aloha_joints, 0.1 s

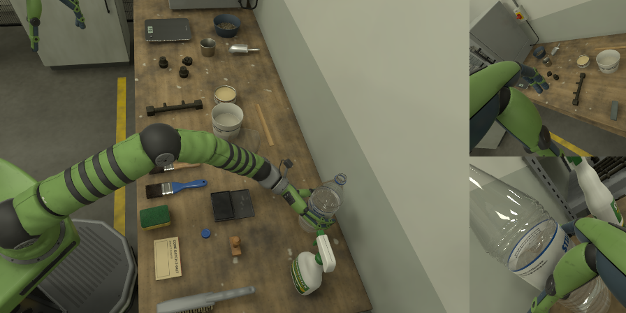R joints 21 53 -26 72 79 -52 32, 659 -851 115, 59 -73 -34, -78 -63 0, 106, tips 15 -20 143, 23 100 144, 6 101 144. L joints -56 12 1 90 -43 76 60, 439 -47 500, 0 0 -100, -100 0 0, 118, tips 15 27 141, 23 -110 144, 6 -110 144. Torso joints 530. Camera 88 -789 1002, 51 26 -82, 56 -83 8
[-0.969, 0.201, 0.024, 1.575, -0.747, 1.319, 1.053, 1.00, 0.015, 0.027, 0.141, 0.023, -0.110, 0.144, 0.006, -0.110, 0.144, 0.362, 0.931, -0.448, 1.258, 1.383, -0.909, 0.562, 0.90, 0.015, -0.020, 0.143, 0.023, 0.100, 0.144, 0.006, 0.101, 0.144, 0.530]

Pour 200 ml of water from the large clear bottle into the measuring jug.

[-0.969, 0.201, 0.024, 1.576, -0.747, 1.319, 1.053, 1.00, 0.015, 0.027, 0.141, 0.023, -0.110, 0.144, 0.006, -0.110, 0.144, 0.362, 0.931, -0.448, 1.259, 1.383, -0.909, 0.562, 0.81, 0.015, -0.014, 0.145, 0.023, 0.095, 0.144, 0.006, 0.096, 0.144, 0.530]
